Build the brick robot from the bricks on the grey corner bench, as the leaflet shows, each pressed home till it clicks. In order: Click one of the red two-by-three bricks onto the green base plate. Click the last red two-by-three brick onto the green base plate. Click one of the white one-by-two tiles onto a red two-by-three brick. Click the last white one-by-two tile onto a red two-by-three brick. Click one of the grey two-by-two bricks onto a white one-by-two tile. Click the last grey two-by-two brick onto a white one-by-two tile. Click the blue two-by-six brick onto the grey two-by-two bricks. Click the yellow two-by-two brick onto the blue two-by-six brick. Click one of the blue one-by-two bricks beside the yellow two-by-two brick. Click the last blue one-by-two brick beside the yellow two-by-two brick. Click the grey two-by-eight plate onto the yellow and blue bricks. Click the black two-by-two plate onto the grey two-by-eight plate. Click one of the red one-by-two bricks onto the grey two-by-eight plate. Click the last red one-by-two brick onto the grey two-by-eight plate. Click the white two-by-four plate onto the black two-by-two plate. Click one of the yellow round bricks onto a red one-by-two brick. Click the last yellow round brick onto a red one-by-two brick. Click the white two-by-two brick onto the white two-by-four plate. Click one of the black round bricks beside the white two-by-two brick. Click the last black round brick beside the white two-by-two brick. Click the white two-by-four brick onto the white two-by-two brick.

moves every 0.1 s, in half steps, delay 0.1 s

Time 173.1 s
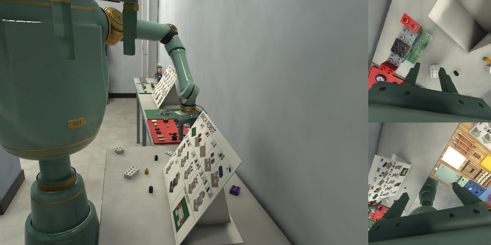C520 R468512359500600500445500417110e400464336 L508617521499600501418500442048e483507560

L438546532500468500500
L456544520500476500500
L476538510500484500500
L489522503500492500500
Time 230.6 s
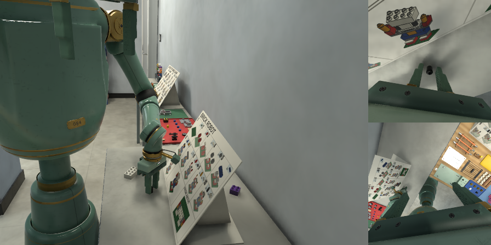C520 R468512359500600500445500417110e400464336 L479639451498600500450499413031e465570521

L500498500500500500469
hold
hold
hold
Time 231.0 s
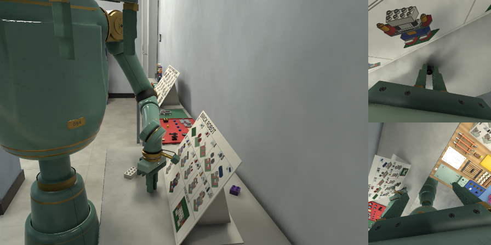C520 R468512359500600500445500417110e400464336 L479639451498600500450499413014e465570521

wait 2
L499484502
L499470502
L498458501
L498456499
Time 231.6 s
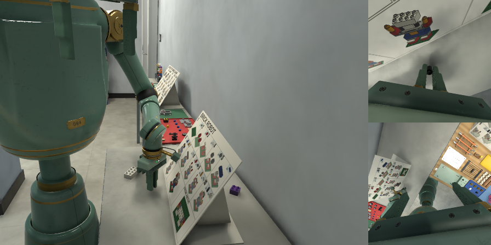C520 R468512359500600500445500417110e400464336 L479635451499600500450499413014e466570522

L498470499
hold
L500498500
hold
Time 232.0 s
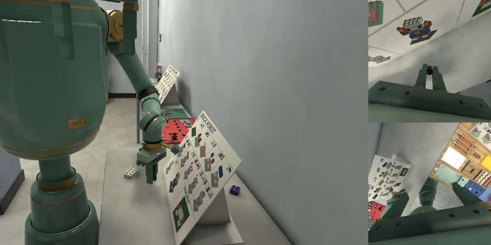C520 R468512359500600500445500417110e400464336 L479629451498600500450499413014e467569523

hold
hold
L497480510500504500500
L496460522500508500500
L498448549500516500500
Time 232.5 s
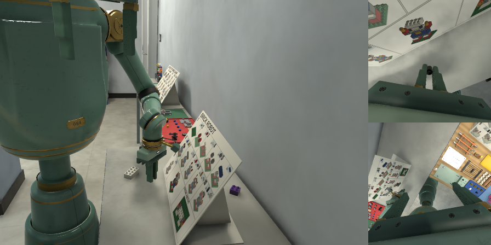C520 R468512359500600500445500417110e400464336 L479627452499600500449499414014e467569524

L500448575500522500500
L507452596502526501500
L517458603502528501500
L531464605501530502500
